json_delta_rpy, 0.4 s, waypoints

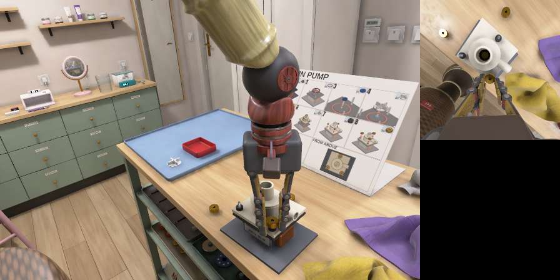R 526 -122 100, 0 0 -100, 67 -74 0, 23. Camera 209 -385 466, 54 73 -42, 77 -63 -11

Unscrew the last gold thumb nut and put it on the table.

{"arm": {"position": {"x": 8.6, "y": -3.2, "z": 0.5}, "rotation": {"roll": -0.5, "pitch": 0.2, "yaw": 57.2}, "grip": 0.13}}
